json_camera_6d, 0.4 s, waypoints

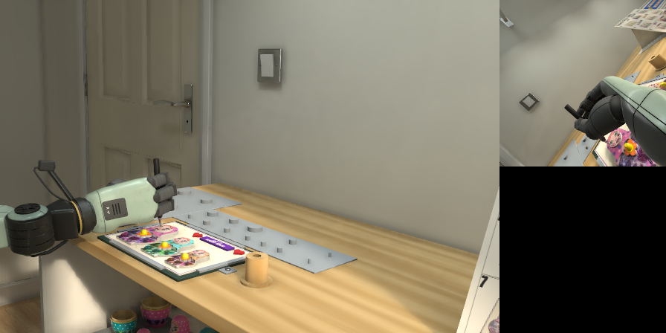R -185 30 1089, 28 -19 94, 95 -9 -30, 5, tips 20 43 148, 27 69 149, 6 67 149, -17 63 144. Camera 1140, 3 -98 -18
{"arm": {"position": [-0.185, 0.030, 1.089], "rotation": [-0.147, -0.977, -0.154, 0.948, -0.095, -0.304], "gripper": 0.005, "thumb": [0.020, 0.043, 0.148], "index": [0.027, 0.069, 0.149], "middle": [0.006, 0.067, 0.149], "ring": [-0.017, 0.063, 0.144]}}

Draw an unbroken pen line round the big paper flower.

{"arm": {"position": [-0.187, 0.031, 1.087], "rotation": [-0.147, -0.977, -0.154, 0.948, -0.094, -0.304], "gripper": 0.000, "thumb": [0.022, 0.070, 0.137], "index": [0.026, 0.051, 0.142], "middle": [0.006, 0.058, 0.146], "ring": [-0.016, 0.061, 0.143]}}
